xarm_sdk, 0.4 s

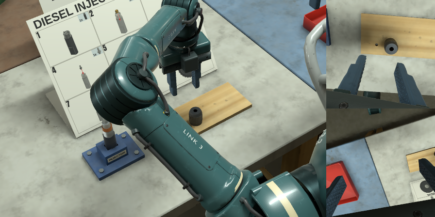R 327 -131 367, 0 0 -100, 0 100 0, 110. L 471 141 141, 0 1 -100, -8 -100 -1, 44. Base. Camera -317 545 978, 64 -28 -71, -47 -88 -7
right.set_servo_cartesian([326.9, -131.4, 367.2, -180.0, 0.0, 180.0])
right.set_gripper_position(850)
left.set_servo_cartesian([471.4, 140.5, 140.7, -179.6, 0.2, -4.7])
left.set_gripper_position(340)
base.move(0.0, 0.0, 0.0)

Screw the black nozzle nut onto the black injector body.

right.set_servo_cartesian([326.9, -131.4, 367.1, -180.0, 0.0, 180.0])
left.set_servo_cartesian([471.1, 118.4, 109.4, -180.1, 0.1, 12.0])
base.move(-0.1, 0.0, 0.0)
